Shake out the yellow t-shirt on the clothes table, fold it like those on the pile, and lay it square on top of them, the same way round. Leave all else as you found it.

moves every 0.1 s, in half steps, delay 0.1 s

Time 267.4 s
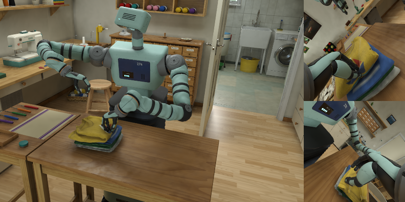C523 R421628558525597494594474478030t513518604i518561605m503560605e351590625 L459656515493600502597507477001t513470606i518457606m503457605e545639536

Lt501481493i499511496m501503498
L504506500t501480493
L504504500t501481493
Lt501481493m500503499
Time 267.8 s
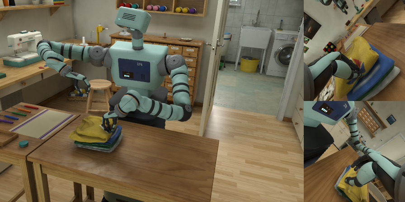C523 R421628557525597494594474478030t513518604i518561605m503560605e351589625 L459656515493600502597507477000t513469606i519458605m504458604e545639536

Li498511496
Lt501480493
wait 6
L502500502
L502494502500498500500
L504492502
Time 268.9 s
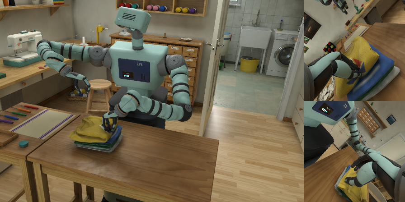C523 R421628557525597494594474478030t513518604i518561605m503560605e351589625 L459656515494600502597507477000t514469606i518458606m504459604e546639536

L508490504
L510492505
L512494505
L514496505
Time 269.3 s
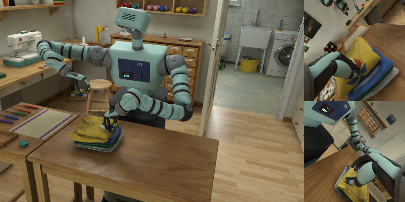C523 R420628557525597494594474478030t513518604i518561605m503560605e351589626 L460655515494600502597507478000t514468606i518457606m504459604e547638535

L514498507
L512502507
L508504504
L504504502
